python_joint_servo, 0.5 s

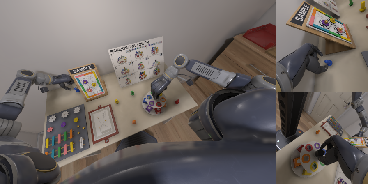R joints 74 77 -100 106 113 -77 -82, 328 -207 137, -2 3 -100, -32 95 3, 13, tips 11 27 124, 18 64 126, 7 45 69, -10 42 62, -22 41 56. L joints 48 70 -82 36 112 -70 -84, 596 355 72, 3 -5 -100, -48 87 -5, 25, tips 16 -19 125, 15 -74 125, 6 -43 74, -10 -40 66, -22 -39 60. Torso joints 613. Base. Head -15 60. Camera 98 -17 657, 48 -13 -87, -26 -96 0
right.servo_j([1.294, 1.336, -1.748, 1.842, 1.972, -1.336, -1.429])
right.gripper.move(0.013)
right.move_thumb(0.011, 0.027, 0.124)
right.move_index(0.018, 0.064, 0.126)
right.move_middle(0.007, 0.045, 0.069)
right.move_ring(-0.010, 0.042, 0.062)
right.move_little(-0.022, 0.041, 0.056)
left.servo_j([0.837, 1.218, -1.425, 0.632, 1.958, -1.220, -1.468])
left.gripper.move(0.025)
left.move_thumb(0.016, -0.019, 0.125)
left.move_index(0.015, -0.074, 0.125)
left.move_middle(0.006, -0.043, 0.074)
left.move_ring(-0.010, -0.040, 0.066)
left.move_little(-0.022, -0.039, 0.060)
torso.move(0.613)
base.move(0.000, 0.000, 0.000)
head.move(-0.268, 1.047)

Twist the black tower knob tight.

right.servo_j([1.295, 1.337, -1.747, 1.843, 1.972, -1.336, -1.428])
right.gripper.move(0.020)
right.move_thumb(0.012, 0.022, 0.124)
right.move_index(0.018, 0.069, 0.125)
right.move_middle(0.007, 0.044, 0.069)
right.move_ring(-0.010, 0.042, 0.061)
left.servo_j([0.836, 1.218, -1.425, 0.631, 1.959, -1.220, -1.469])
left.move_thumb(0.015, -0.018, 0.125)
left.move_index(0.015, -0.075, 0.125)
left.move_little(-0.021, -0.039, 0.059)
head.move(-0.267, 1.046)
